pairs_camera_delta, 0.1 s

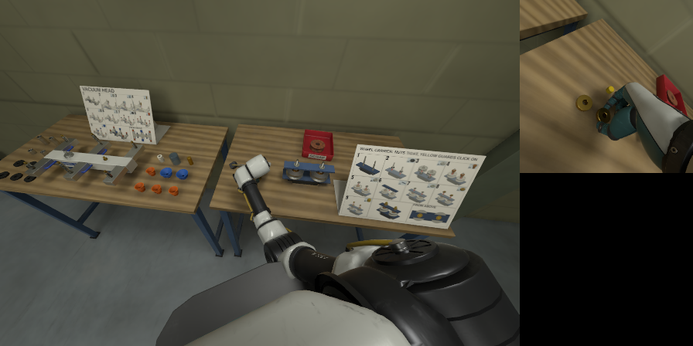R -7 19 865, 0 64 77, 10 -76 64, 14, tips 15 26 124, 15 66 125, 7 44 64, -10 42 57, -21 40 52. Base. Head -22 50. Camera 692, 0 -64 -77

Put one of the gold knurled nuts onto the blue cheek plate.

position x=+1 y=-6 z=-8 grip=-14 thumb thumb_x=+0 thumb_y=+9 thumb_z=-1 index index_x=+1 index_y=-8 index_z=-2 middle middle_x=+0 middle_y=+0 middle_z=-2 ring ring_x=+0 ring_y=+0 ring_z=+0 little little_x=+0 little_y=+0 little_z=+0 | base forward=+0 left=+0 turn_left=+0.0
